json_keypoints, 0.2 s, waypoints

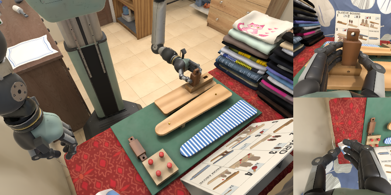R 584 -171 294, 0 0 -100, -16 99 1, 6, tips 0 -13 145, 23 11 146, 0 11 146, -23 11 146. L 357 438 98, 99 15 2, 15 -99 -1, 34, tips 0 47 144, 23 -6 147, 0 -5 147, -23 -5 147. Camera 868 -21 730, -61 22 -76, 41 91 -6
{"right": {"points": [584.6, -172.0, 413.9, 586.3, -184.1, 293.8, 582.3, -158.8, 294.0], "thumb": [0.0, -12.8, 144.7], "index": [23.0, 10.6, 146.1], "middle": [0.0, 10.6, 146.1], "ring": [-23.0, 10.6, 146.1]}, "left": {"points": [238.8, 419.8, 95.8, 361.5, 411.6, 97.5, 353.2, 464.9, 98.2], "thumb": [0.0, 46.7, 144.5], "index": [23.0, -5.9, 146.8], "middle": [0.0, -4.9, 146.8], "ring": [-23.0, -5.1, 146.6]}}

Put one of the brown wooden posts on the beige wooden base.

{"right": {"points": [584.7, -171.1, 414.0, 586.5, -183.4, 294.0, 582.4, -157.9, 294.1], "thumb": [0.0, -12.7, 144.8], "index": [23.0, 10.9, 146.2], "middle": [0.0, 10.9, 146.2], "ring": [-23.0, 10.9, 146.2]}, "left": {"points": [238.8, 419.8, 95.9, 360.3, 419.0, 97.7, 354.4, 457.4, 98.2], "thumb": [0.0, 21.7, 140.9], "index": [23.0, 2.1, 143.7], "middle": [0.0, 13.3, 137.3], "ring": [-23.0, 4.2, 142.4]}}
